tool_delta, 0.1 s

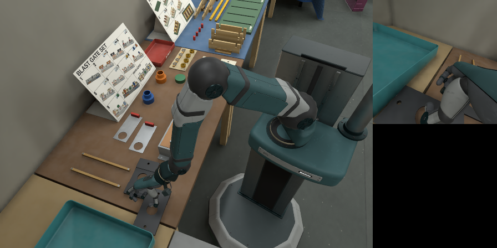R -202 936 386, -16 88 -44, -95 -2 31, 29, tips 16 16 108, 16 76 108, 6 44 75. Base. Camera 1801, -3 78 63, 100 4 0

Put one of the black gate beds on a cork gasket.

R496502510500501500496t500502498i500496500m500500500
